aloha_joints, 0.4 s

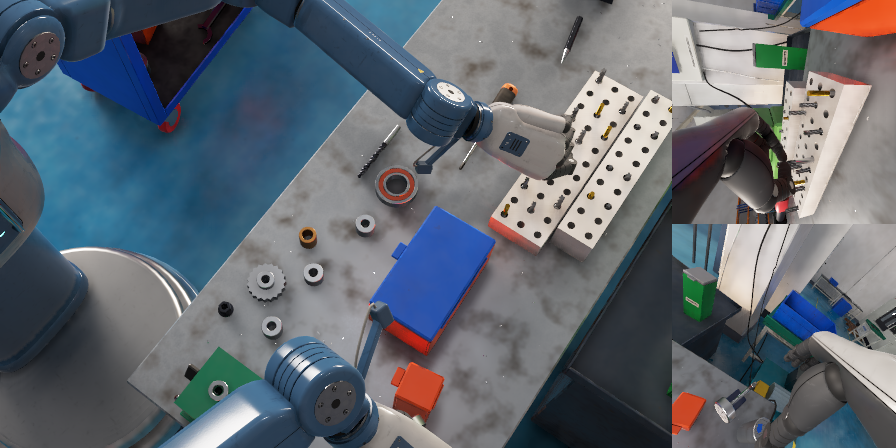R joints 100 9 -98 85 -117 76 -98, 805 142 303, 0 0 -100, 100 0 0, 136, tips 21 -15 175, 30 148 177, 6 149 178, -18 150 173, -40 147 146. L joints -2 60 -3 100 6 -54 6, 687 773 101, 12 75 -65, -99 10 -6, 0, tips 24 -54 155, 26 -79 156, 10 -64 89, -14 -61 80, -31 -59 73. Torso joints 381. Camera 822 10 1370, -26 30 -92, 81 59 -3
[-0.031, 1.047, -0.046, 1.748, 0.106, -0.950, 0.104, 0.00, 0.024, -0.054, 0.155, 0.026, -0.079, 0.156, 0.010, -0.064, 0.089, -0.014, -0.061, 0.080, -0.031, -0.059, 0.073, 1.740, 0.153, -1.718, 1.491, -2.040, 1.333, -1.710, 1.00, 0.021, -0.015, 0.175, 0.030, 0.148, 0.177, 0.006, 0.149, 0.178, -0.018, 0.150, 0.173, -0.040, 0.147, 0.146, 0.381]

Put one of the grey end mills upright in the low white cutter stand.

[-0.030, 1.031, -0.053, 1.735, 0.087, -0.937, 0.107, 0.00, 0.025, -0.061, 0.151, 0.027, -0.072, 0.153, 0.009, -0.064, 0.090, -0.015, -0.061, 0.080, -0.031, -0.059, 0.073, 1.739, 0.153, -1.718, 1.491, -2.040, 1.333, -1.710, 1.00, 0.021, -0.015, 0.175, 0.030, 0.148, 0.177, 0.006, 0.149, 0.178, -0.018, 0.150, 0.173, -0.040, 0.147, 0.146, 0.381]
